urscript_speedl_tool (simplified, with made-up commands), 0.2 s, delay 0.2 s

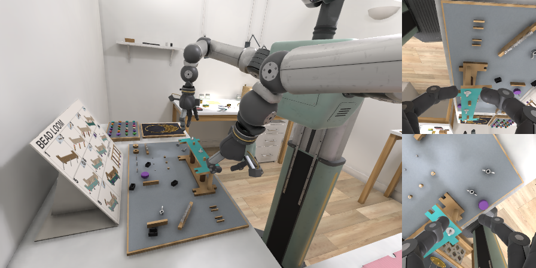R -43 301 858, 0 100 0, 29 0 96, 42, tips 0 -38 145, 23 103 129, 0 21 147, -23 100 132. L 98 298 480, -12 91 39, -96 0 -29, 28, tips 0 24 129, 23 -102 129, 0 -22 131, -23 -102 129. Camera 456, 3 37 93, 100 -9 0

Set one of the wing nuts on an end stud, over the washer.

right: speedl(in_tool([0.031, 0.054, 0.032, 0.00, -0.01, -0.64]), a=5)
right: rq_move(215)
right: set_thumb([0.000, 0.032, 0.000])
right: set_index([0.000, 0.000, 0.000])
right: set_middle([0.000, 0.000, 0.000])
right: set_ring([0.000, 0.000, 0.000])
left: speedl(in_tool([0.000, 0.000, 0.000, 0.00, 0.00, 0.00]), a=5)
left: rq_move(198)
left: set_thumb([0.000, 0.000, 0.000])
left: set_index([0.000, 0.000, 0.000])
left: set_middle([0.000, 0.000, 0.000])
left: set_ring([0.000, 0.000, 0.000])
